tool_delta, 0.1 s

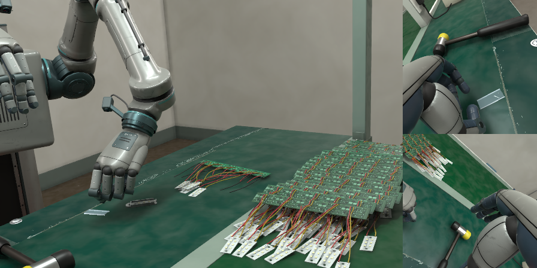R -301 101 690, 0 100 0, 77 0 -64, 93, tips 15 -10 122, 21 103 119, 4 105 123, -13 105 119, -28 101 98. L -192 308 770, -23 97 7, 32 0 95, 6, tips 18 -30 104, 18 -65 105, 6 -36 87, -8 -31 78, -18 -32 70. Camera 331, -2 25 97, 100 8 0

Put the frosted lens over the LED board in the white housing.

R500500500500500500500 L501500501500500500499t500500500i500500500m500499499l501500500
